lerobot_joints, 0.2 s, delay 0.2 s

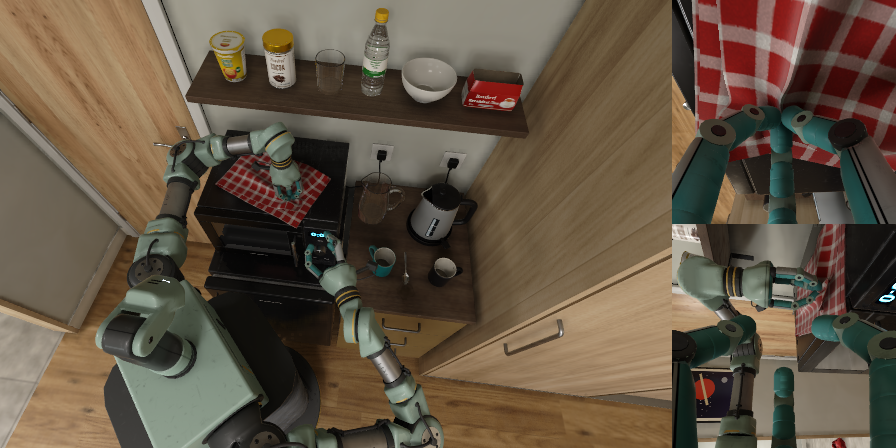R joints 59 33 -58 133 -141 42 37, 422 82 378, 28 95 -10, -38 1 -92, 49, tips 0 -33 147, 28 16 147, -28 16 147. L joints 86 58 -67 104 -135 133 66, 474 330 284, 3 -7 -100, 36 93 -5, 1, tips 0 7 147, 7 -7 147, -7 -6 147. Torso joints 487. Camera 174 -247 1173, 34 39 -86, 79 -62 3
{"right_j1.pos": 59.5, "right_j2.pos": 33.1, "right_j3.pos": -58.3, "right_j4.pos": 133.5, "right_j5.pos": -141.1, "right_j6.pos": 42.4, "right_j7.pos": 36.9, "right_grip.pos": 35, "right_thumb_x.pos": 0.0, "right_thumb_y.pos": -32.7, "right_thumb_z.pos": 146.8, "right_index_x.pos": 28.2, "right_index_y.pos": 16.2, "right_index_z.pos": 146.6, "right_middle_x.pos": -28.2, "right_middle_y.pos": 16.2, "right_middle_z.pos": 146.6, "left_j1.pos": 85.7, "left_j2.pos": 58.1, "left_j3.pos": -66.7, "left_j4.pos": 104.1, "left_j5.pos": -135.5, "left_j6.pos": 133.3, "left_j7.pos": 65.8, "left_grip.pos": 1, "left_thumb_x.pos": 0.0, "left_thumb_y.pos": 6.5, "left_thumb_z.pos": 147.4, "left_index_x.pos": 7.4, "left_index_y.pos": -7.0, "left_index_z.pos": 147.4, "left_middle_x.pos": -6.9, "left_middle_y.pos": -6.5, "left_middle_z.pos": 147.3, "t1.pos": 487.5}

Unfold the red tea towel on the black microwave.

{"right_j1.pos": 55.7, "right_j2.pos": 26.9, "right_j3.pos": -60.3, "right_j4.pos": 132.7, "right_j5.pos": -155.0, "right_j6.pos": 43.0, "right_j7.pos": 32.6, "right_grip.pos": 35, "right_thumb_x.pos": 0.0, "right_thumb_y.pos": -32.9, "right_thumb_z.pos": 146.8, "right_index_x.pos": 28.5, "right_index_y.pos": 16.4, "right_index_z.pos": 146.9, "right_middle_x.pos": -28.5, "right_middle_y.pos": 16.4, "right_middle_z.pos": 146.9, "left_j1.pos": 78.9, "left_j2.pos": 61.9, "left_j3.pos": -51.6, "left_j4.pos": 104.5, "left_j5.pos": -123.5, "left_j6.pos": 124.5, "left_j7.pos": 69.8, "left_grip.pos": 34, "left_thumb_x.pos": 0.0, "left_thumb_y.pos": -27.2, "left_thumb_z.pos": 121.9, "left_index_x.pos": -30.0, "left_index_y.pos": 17.1, "left_index_z.pos": 108.5, "left_middle_x.pos": 30.1, "left_middle_y.pos": 17.5, "left_middle_z.pos": 108.4, "t1.pos": 487.5}
